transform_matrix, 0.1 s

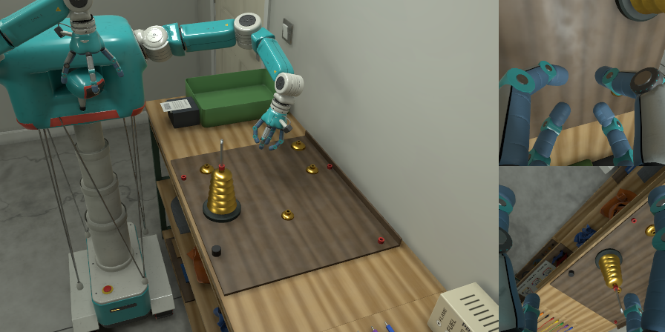R 352 51 453, 0 0 -100, 0 100 0, 126, tips 0 -73 123, 72 0 123, 0 72 123, -72 0 123. L 405 543 175, 1 -33 -94, 72 -65 24, 35, tips 0 24 124, 25 0 123, 0 -24 123, -24 0 123. Base. Camera 1544 54 998, -75 29 -60, 34 94 3
right matrix: -1.000 0.001 -0.002 0.352 0.001 1.000 0.000 0.051 0.002 0.000 -1.000 0.453; gripper: 0.126; thumb: 0.000 -0.073 0.123; index: 0.072 0.000 0.123; middle: 0.000 0.072 0.123; ring: -0.072 0.000 0.123
left matrix: 0.695 0.719 0.011 0.405 0.682 -0.653 -0.329 0.543 -0.230 0.236 -0.944 0.175; gripper: 0.035; thumb: 0.000 0.024 0.124; index: 0.025 0.000 0.123; middle: 0.000 -0.024 0.123; ring: -0.024 0.000 0.123
base: 0.000 0.000 0.000

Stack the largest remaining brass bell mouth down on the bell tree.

right matrix: -1.000 0.001 -0.001 0.352 0.001 1.000 0.000 0.051 0.001 0.000 -1.000 0.453
left matrix: 0.694 0.720 0.007 0.372 0.696 -0.668 -0.262 0.584 -0.185 0.186 -0.965 0.160
